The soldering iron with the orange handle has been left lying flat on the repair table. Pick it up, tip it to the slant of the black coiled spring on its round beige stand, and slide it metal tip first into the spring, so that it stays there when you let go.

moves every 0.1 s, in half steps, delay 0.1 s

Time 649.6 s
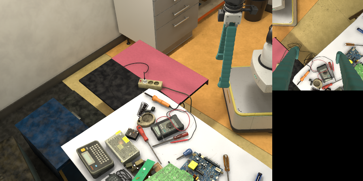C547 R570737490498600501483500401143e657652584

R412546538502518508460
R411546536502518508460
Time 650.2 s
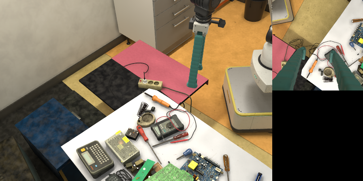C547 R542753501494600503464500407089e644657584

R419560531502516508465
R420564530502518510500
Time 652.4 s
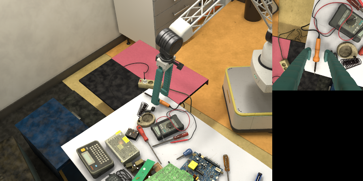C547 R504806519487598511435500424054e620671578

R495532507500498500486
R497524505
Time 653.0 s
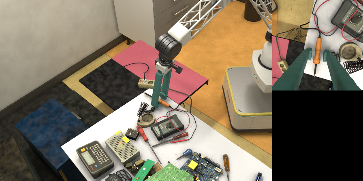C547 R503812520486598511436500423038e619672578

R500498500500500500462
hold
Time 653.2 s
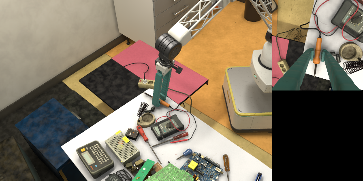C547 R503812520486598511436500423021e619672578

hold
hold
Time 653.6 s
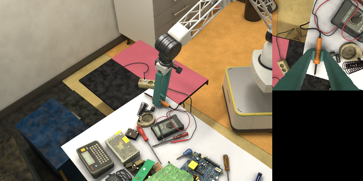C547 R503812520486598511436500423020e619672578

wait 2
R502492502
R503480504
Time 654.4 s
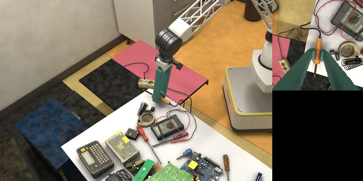C547 R504804520486598511438500422020e621669581

R500440510500472500500
R504454511500474500500
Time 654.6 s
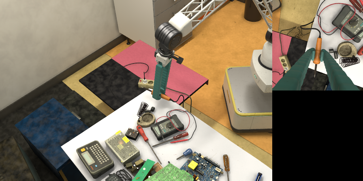C547 R503796521486599509446500416020e624667583

R504474509502482500500
R501484504502490500500
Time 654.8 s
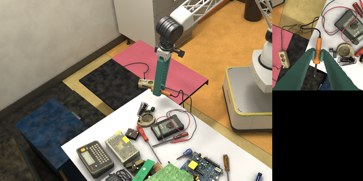C547 R504792522485599508453499412020e625665585

R500492500
hold
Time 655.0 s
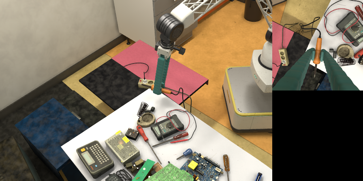C547 R504791523484598508456500410020e625665585

hold
R503496504500494500500
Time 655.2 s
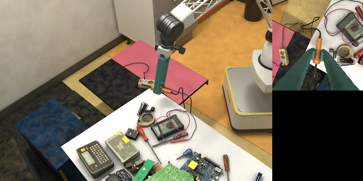C547 R504791522484598508456500410020e625665585

R505494505500488500500
R508490509498480500500
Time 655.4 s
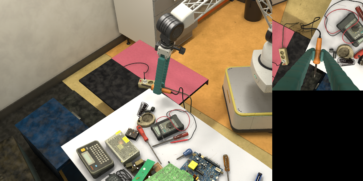C547 R504791523484598508458500409020e626665586

R511490512500472500500
R515488515500464500500
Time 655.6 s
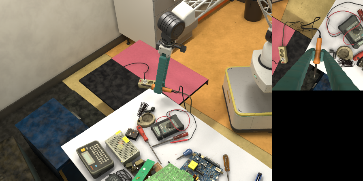C547 R505790524483598506466500406020e629662588

R515488515500462498500
R515488515499462496500
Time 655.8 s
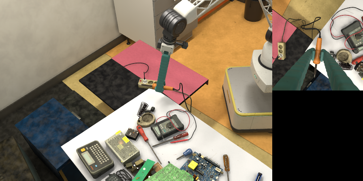C547 R507789525483598504480500402020e631660591

R513488516499462496500
R511488516501462494500
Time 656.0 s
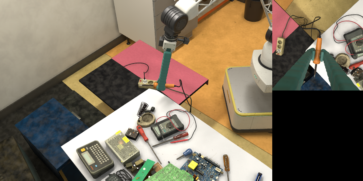C547 R508788527483599501494500400020e633658594

R509490514501462494500
R506494511502462491500
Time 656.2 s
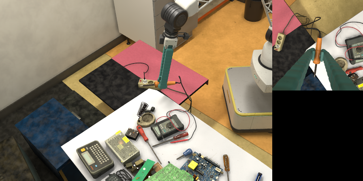C547 R509786528485599499508500400020e633658595

R506492511502462491500
R504498511502462491500
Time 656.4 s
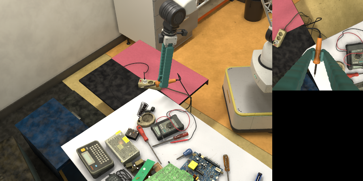C547 R510786529488599497522500402020e631658596

R504500509502462491500
R497500507504464491500
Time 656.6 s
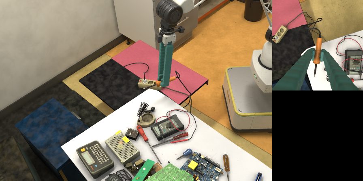C547 R511786531492600496536500407020e629659596

R495502505506464491500
R493502504506462491500
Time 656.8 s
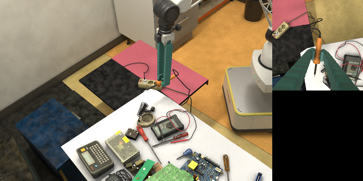C547 R510786531495600497548500412020e626662595

R490502502505462493500
R488502500505462495500
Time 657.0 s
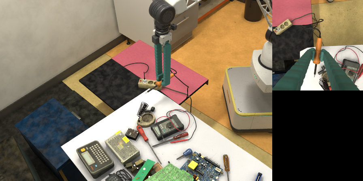C547 R509786532499600499560500420020e622664594

R486504501505462495500
R484504499505464495500
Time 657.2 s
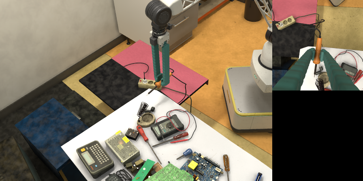C547 R508786532501600500571500429020e619667592

R485504497504468497500
R486504493502478500500
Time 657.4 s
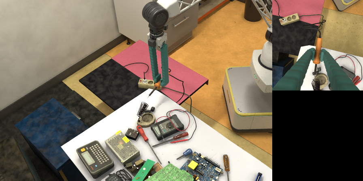C547 R506787531503600502579499439020e615669590

R490502492502488500500
R493500495502494500500
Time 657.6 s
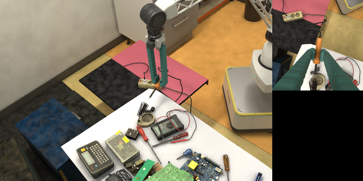C547 R505787531503600503584499445020e614671589

hold
R500498500
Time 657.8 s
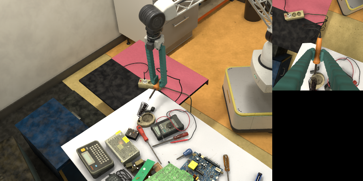C547 R504788530503600504584499447020e613672588

R500498500498500502500
hold
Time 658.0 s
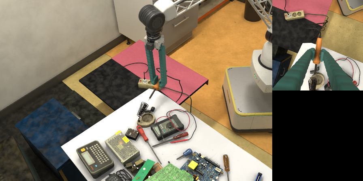C547 R504787530503600503584500446020e614671588

hold
hold
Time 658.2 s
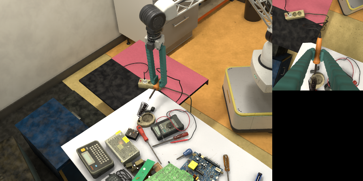C547 R504787530502600503585500447020e615671589

hold
hold
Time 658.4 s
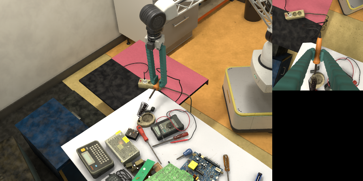C547 R504787530502600503584500447020e614671589

hold
hold
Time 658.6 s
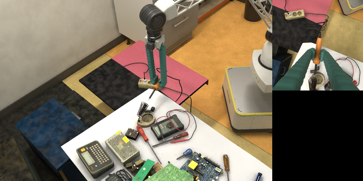C547 R504787530502600503584500447020e614671589

hold
R497500496
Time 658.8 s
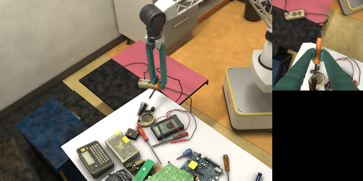C547 R504787530502600503584500446020e614671589

R494502493502500500500
R489504488
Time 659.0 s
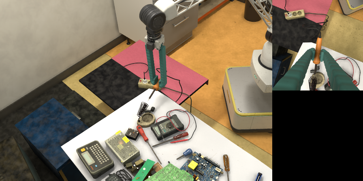C547 R504788529502600503584500446020e614671588

R486506482502498498500
R486506482
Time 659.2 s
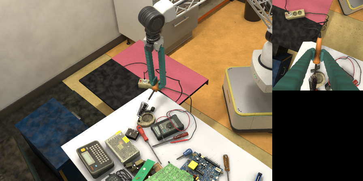C547 R502788527503600504585500447020e611674586

R488508482
R491502486
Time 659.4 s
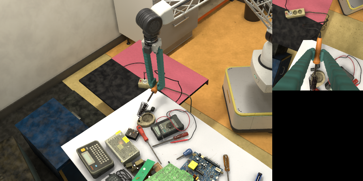C547 R501789526503600504585499447020e609676584

R494500489
hold
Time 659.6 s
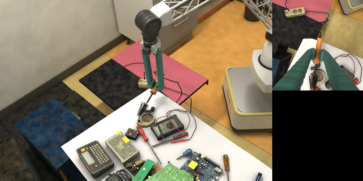C547 R500789524503600504585499447020e608677583

hold
hold
